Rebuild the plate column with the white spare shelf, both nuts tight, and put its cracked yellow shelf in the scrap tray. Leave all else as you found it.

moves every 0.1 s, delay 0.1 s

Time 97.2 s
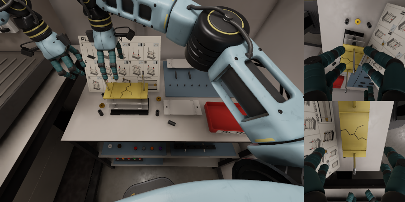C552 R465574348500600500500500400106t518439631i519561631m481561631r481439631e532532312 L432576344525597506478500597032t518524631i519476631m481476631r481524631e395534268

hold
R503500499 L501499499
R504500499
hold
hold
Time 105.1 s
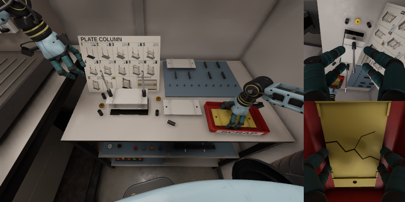C552 R597639330500600500494500400091t518447631i519553631m481554632r481447632e625553265 L432575344525597506478500597032t518524631i519476631m481476631r481524631e394534269

Rt500496500i500504500m500504500r500496500
hold
hold
Rr500501500
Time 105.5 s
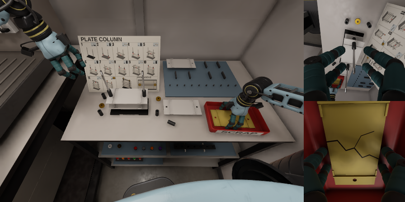C552 R597639330500600500494500400100t518442631i519558631m481558631r481442632e625553265 L432575344525597506478500597032t518524631i519476631m481476631r481524631e394535269

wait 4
R498499498
hold
R498499499
hold
hold
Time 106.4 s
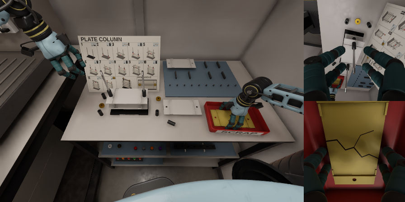C552 R597639330501600500494500400100t518442631i519558631m481558631r481444632e625553265 L432575344525597506478500597032t518524631i519476631m481476631r481524631e394534269

hold
R499493499
R499484498
R499468498m500499500r500499500
R500455498500501500500t500496500i500504500m500503500r500495500
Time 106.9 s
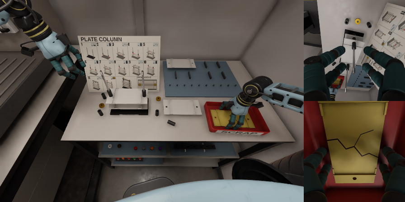C552 R597637330501600500494500400100t518442631i519558631m481559631r481444632e625552264 L432575344525597506478500597032t518524631i519476631m481476631r481524631e394534269

R503451497500505500500m500504500r500494500
R507452496500510500500e501501485
R511456494499516500500e502503484
R515458492499521500500
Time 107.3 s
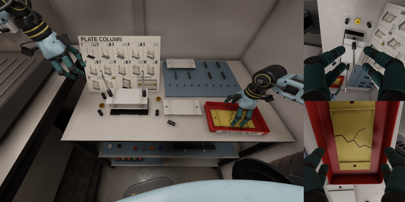C552 R598623329501600501490501401108t518438631i519562631m481562631r481438632e626552259 L432575344525597506478500597032t518524631i519476631m481476631r481524631e394535269

R516459491499523500500
R517459490499525500500
R517459490500525500500
R518459490500526500500
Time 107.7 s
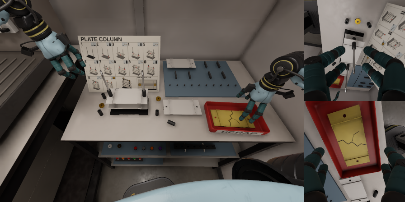C552 R602610327500600501467501406108t518438631i519562631m481562631r481438632e626552254 L431575344525597506478500597032t518524631i519476631m481476631r481524631e394534269

R517461491500525500500
R516464491499523500500e500502495
R512471493499518500500e500503498
R509479495499513500500
